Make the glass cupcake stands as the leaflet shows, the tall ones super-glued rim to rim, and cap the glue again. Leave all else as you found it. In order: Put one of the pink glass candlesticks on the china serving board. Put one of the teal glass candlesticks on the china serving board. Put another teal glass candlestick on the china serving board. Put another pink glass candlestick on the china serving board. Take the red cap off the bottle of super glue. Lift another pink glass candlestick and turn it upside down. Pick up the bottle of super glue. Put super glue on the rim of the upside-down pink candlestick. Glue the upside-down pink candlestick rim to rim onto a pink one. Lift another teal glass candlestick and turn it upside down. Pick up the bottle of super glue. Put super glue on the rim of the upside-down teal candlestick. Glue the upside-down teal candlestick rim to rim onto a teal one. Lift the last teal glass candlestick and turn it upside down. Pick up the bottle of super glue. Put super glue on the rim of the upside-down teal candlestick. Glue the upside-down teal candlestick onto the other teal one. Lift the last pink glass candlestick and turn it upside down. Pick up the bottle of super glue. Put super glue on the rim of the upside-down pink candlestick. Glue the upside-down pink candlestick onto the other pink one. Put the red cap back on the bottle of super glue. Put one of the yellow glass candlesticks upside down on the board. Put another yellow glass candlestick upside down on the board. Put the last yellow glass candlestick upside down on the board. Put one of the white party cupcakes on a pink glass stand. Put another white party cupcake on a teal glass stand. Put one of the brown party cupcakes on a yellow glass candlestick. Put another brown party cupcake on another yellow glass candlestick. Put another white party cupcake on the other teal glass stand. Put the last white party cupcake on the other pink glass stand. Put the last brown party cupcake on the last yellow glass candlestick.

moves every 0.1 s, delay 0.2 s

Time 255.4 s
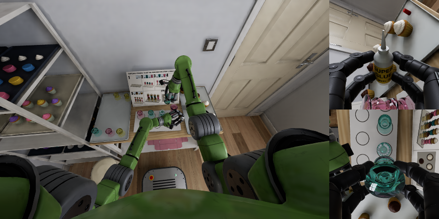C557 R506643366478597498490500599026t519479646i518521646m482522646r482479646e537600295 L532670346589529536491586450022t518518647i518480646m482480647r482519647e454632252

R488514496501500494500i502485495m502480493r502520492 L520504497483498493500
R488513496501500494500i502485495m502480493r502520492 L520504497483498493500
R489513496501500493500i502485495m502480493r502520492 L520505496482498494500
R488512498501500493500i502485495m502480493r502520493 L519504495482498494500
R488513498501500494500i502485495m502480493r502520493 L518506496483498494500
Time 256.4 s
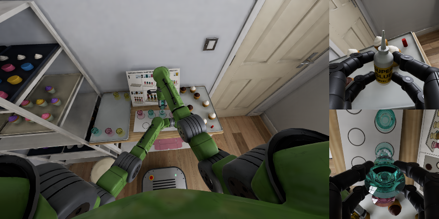C557 R494658364500600500490500599026t519479646i518521646m482522646r482479646e526605295 L550678344593526525514538409022t518518647i518480646m482480647r482519647e461630263

R499511499501500500500i502485495m502480493r502520492 L507516500483497496500
R500510499i502485495m502480493r502520492 L507516500485496496500
R500510498i502485495m502480493r502520492e500504500 L505515500488497497500e511489519
R500511497i502485495m502480493r502520492 L504515499491498498500
R500508498t499510497i502485495m502480493r502520493 L502511499495499499500
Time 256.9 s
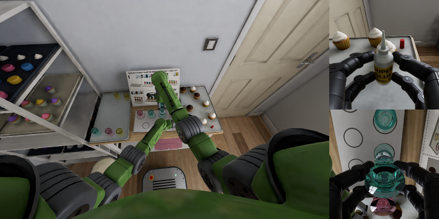C557 R494664364501600501490499600026t519479646i518521646m482522646r482479646e525608294 L554687344594526523521509403022t518518647i518480646m482480647r482519647e465628271

R500508498i502485495m502480493r502520493 L500510498
R500504499i502485495m502480493r502520492 L500506499
R500503499i502485495m502480493r502520492
Ri502485495m502480493r502520492 L500501499
Ri502485495m502480493r502520492
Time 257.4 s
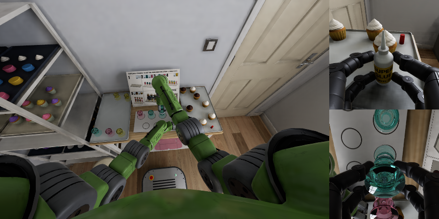C557 R495669364501600501490499599026t519479646i518521646m482522646r482479646e527610294 L556692345594526523522504403022t518518647i518480646m482480647r482519647e468629275

Ri502485495m502480493r502520492 L500499499
Ri502485495m502480493r502520492
Ri502485495m502480493r502520492
Ri502485495m502480493r502520492
Ri502485495m502480493r502520492 L500500499
Ri502485495m502480493r502520492 L500501498
Ri502485495m502480493r502520492 L500501498
Ri502485495m502480493r502520492 L500501499
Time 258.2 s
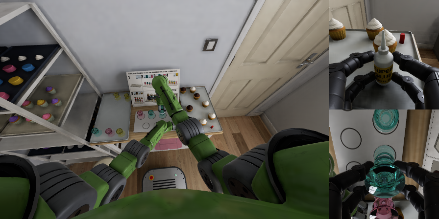C557 R495669365501600501490499599026t519479646i518521646m482522646r482479646e527610295 L556693345594526523523504403022t518518647i518480646m482480647r482519647e469629276

Ri502485495m502480493r502520492 L500501499
Ri502485495m502480493r502520492 L499502499
Ri502485495m502480493r502520492
Ri502485495m502480493r502520492 L499502499
Ri502485495m502480493r502520492 L500499498
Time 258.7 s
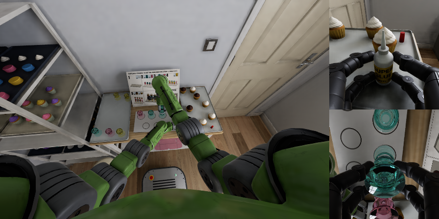C557 R495669365501600501490499599026t519479646i518521646m482522646r482479646e527610295 L556694345594526523522505403022t518518647i518480647m482480647r482519647e469629276

Ri502485495m502480493r502520492
Ri502485495m502480493r502520492
Ri502485495m502480493r502520492
Ri502485495m502480493r502520492
Ri502485495m502480493r502520492
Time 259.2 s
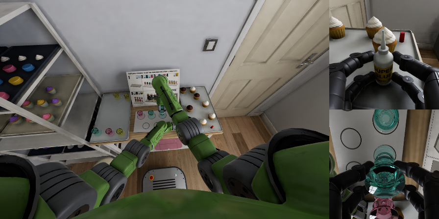C557 R495669365501600501490499599026t519479646i518521646m482522646r482479646e527610295 L556694345594526523522505403022t518518647i518479647m482480647r482519647e469629276

Ri502485495m502480493r502520492 Lt500498499i500504499m500504499r500496499
Ri502485495m502480493r502520492 L499499499t500499500i500501500m500501500r500499500
Ri502485495m502480493r502520492 Lt500501500i500499500m500499500r500501500
Ri502485495m502480493r502520492 Lt500502500i500498500m500498500r500502500
Ri502485495m502480493r502520492 Lt500502500i500498500m500498500r500502500
Ri502485495m502480493r502520492 Lt500503500i500497500m500497500r500503500
Ri502485495m502480493r502520492 Lt500508500i500493500m500493500r500507500
Ri502485495m502480493r502520492 Lt500513500i500488500m500489500r500512500
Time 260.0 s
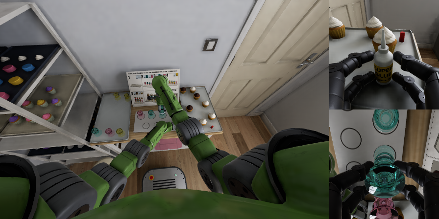C557 R495669365501600501490499599026t519479646i518521646m482522646r482479646e527610295 L555694345594526523522504403028t519521647i518477647m482477647r482522647e469629276

Ri502485495m502480493r502520492
Ri502485495m502480493r502520492 Li500494500
Ri502485495m502480493r502520492
Ri502485495m502480493r502520492
Ri502485495m502480493r502520492
